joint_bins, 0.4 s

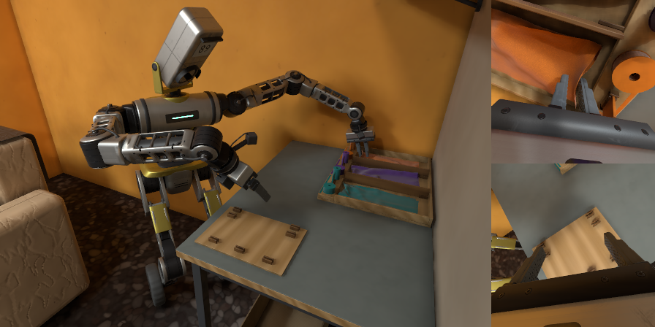R joints 93 13 -82 64 119 -75 -53, 509 64 910, -14 60 -79, 97 22 0, 100. L joints 24 104 -55 67 105 -53 -86, 267 755 772, 13 29 -95, -79 -55 -27, 18. Torso joints 257. Base. Camera 1123 -258 1321, -81 40 -44, 45 89 -1

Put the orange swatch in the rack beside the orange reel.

128 128 128 128 128 128 128 231 130 134 134 130 128 118 127 41 128 128 128 128
